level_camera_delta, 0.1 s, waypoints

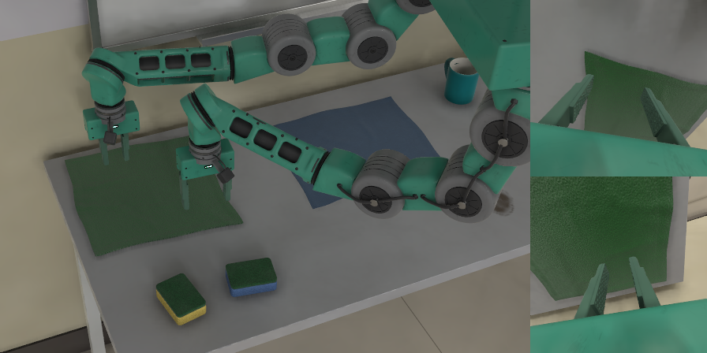R -296 1289 1494, 0 100 0, -93 0 -36, 34. L -89 1289 1372, 0 100 0, -94 0 -33, 80. Base. Camera 1356, 2 66 75, 100 -3 0

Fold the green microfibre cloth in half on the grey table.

R506502499500501500501 L506502499500500500500 B501500500
